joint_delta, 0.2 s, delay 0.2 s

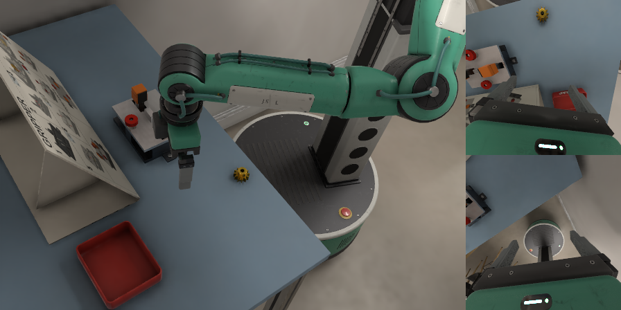R joints 19 7 -33 104 18 -115 38, 494 -80 217, 0 0 -100, 0 -100 0, 110. L joints 20 36 -22 85 40 -92 14, 564 403 142, 0 0 -100, 0 100 0, 110. Torso joints 945. Base. Camera 691 951 889, -24 -57 -79, -96 24 12

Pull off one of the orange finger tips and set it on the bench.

R500499499499500500500500 L537498415532519495306500 B500500500
